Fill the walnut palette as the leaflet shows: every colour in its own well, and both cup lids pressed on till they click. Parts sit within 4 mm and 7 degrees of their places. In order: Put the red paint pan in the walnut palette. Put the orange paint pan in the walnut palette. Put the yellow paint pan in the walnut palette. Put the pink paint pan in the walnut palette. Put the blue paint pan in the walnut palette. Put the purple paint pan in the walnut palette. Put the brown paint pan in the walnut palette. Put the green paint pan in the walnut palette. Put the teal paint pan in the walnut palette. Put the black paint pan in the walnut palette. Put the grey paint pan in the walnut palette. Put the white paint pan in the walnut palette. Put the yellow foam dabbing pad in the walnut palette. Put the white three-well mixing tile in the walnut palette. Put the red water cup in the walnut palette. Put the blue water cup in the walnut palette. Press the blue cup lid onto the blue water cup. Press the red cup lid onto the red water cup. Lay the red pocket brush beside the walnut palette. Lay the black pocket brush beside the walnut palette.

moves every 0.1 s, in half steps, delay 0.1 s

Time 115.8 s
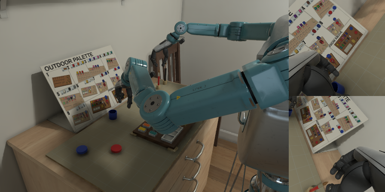C527 R519599543500600500400500504021t515529624i524565626m506565625e612551527 L474618464501600500569499427031t515485624i516421626m506457574e512577376

L436524490
L466518494
hold
hold
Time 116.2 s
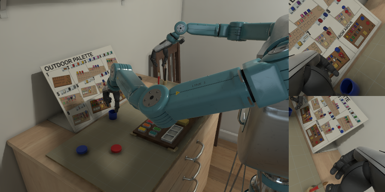C527 R519599543500600500400500504021t515529624i524565626m506565625e612551527 L463622462501600500569500427031t515485624i516421626m506457574e512574379

hold
L500502500
L500514500
L501534501
